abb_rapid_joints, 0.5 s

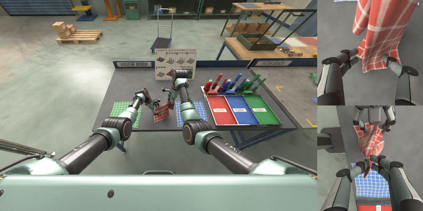R joints 40 -14 63 -3 -105 9, 596 -87 160, -5 13 -99, 100 0 -5, 0, tips 0 -8 144, 12 7 145, -12 7 145. L joints 43 -12 31 17 -69 2, 611 9 37, 5 -43 -90, -100 0 -5, 55, tips 0 37 145, 12 -35 147, -12 -36 146. Torso joints 860. Base. Head 0 54. Camera 129 0 772, 59 0 -81, 0 -100 0
T_ROB_R: MoveAbsJ [39.9,-14.1,62.7,-2.8,-104.8,8.6], vmax, fine, tool0;
T_ROB_R: g_MoveTo 0.0;
T_ROB_R: Set_thumb [0.0,-7.8,144.5];
T_ROB_R: Set_index [11.5,6.5,145.5];
T_ROB_R: Set_middle [-11.5,7.2,145.5];
T_ROB_L: MoveAbsJ [42.9,-12.1,31.3,17.3,-69.0,1.9], vmax, fine, tool0;
T_ROB_L: g_MoveTo 55.3;
T_ROB_L: Set_thumb [0.0,36.8,145.5];
T_ROB_L: Set_index [11.5,-35.4,146.9];
T_ROB_L: Set_middle [-11.5,-35.8,146.5];
Set_torso [860.2];
Set_base [0.0,0.0,0.0];
Set_head [-0.1,54.0];

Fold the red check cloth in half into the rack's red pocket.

T_ROB_R: Set_thumb [0.0,-6.3,144.1];
T_ROB_R: Set_index [11.5,4.6,144.2];
T_ROB_R: Set_middle [-11.5,4.4,144.3];
T_ROB_L: g_MoveTo 16.1;
T_ROB_L: Set_thumb [0.0,13.2,145.8];
T_ROB_L: Set_index [11.5,-16.1,147.2];
T_ROB_L: Set_middle [-11.5,-17.8,147.8];
Set_base [-0.1,0.0,0.0];
